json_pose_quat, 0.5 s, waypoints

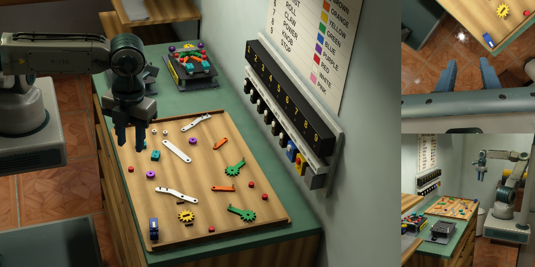R 302 -379 249, 0 1 -100, 74 -67 -1, 36. Base. Camera 127 -1375 1038, 26 76 -60, 95 -30 3
{"arm": {"position": [0.302, -0.379, 0.249], "rotation": [0.005, -0.914, -0.405, -0.002], "gripper": 0.036}, "base": [0.000, 0.000, 0.000]}

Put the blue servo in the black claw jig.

{"arm": {"position": [0.338, -0.439, 0.100], "rotation": [0.001, -0.769, -0.639, -0.003]}}
